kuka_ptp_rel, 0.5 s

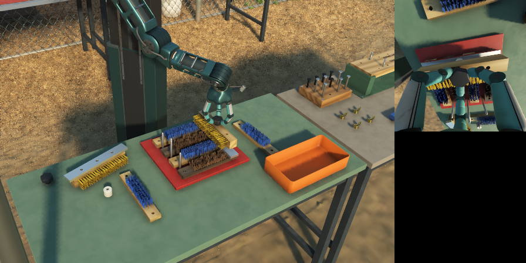R joints -83 33 55 37 -103 71, 71 454 128, 0 0 -100, 96 27 0, 32, tips 0 -26 151, 21 12 151, -21 12 151. Torso joints 835. Base. Camera 1284 863 1044, -74 -30 -61, -40 92 4

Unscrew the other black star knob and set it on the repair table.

PTP_REL {A1 -1.36, A2 5.44, A3 -10.42, A4 -7.28, A5 -5.77, A6 -19.25}
GRIP(35.3)
SET_thumb({thumb_x 0.0, thumb_y -22.0, thumb_z 9.2})
SET_index({index_x 25.2, index_y 13.6, index_z 13.7})
SET_middle({middle_x -25.0, middle_y 14.5, middle_z 14.1})
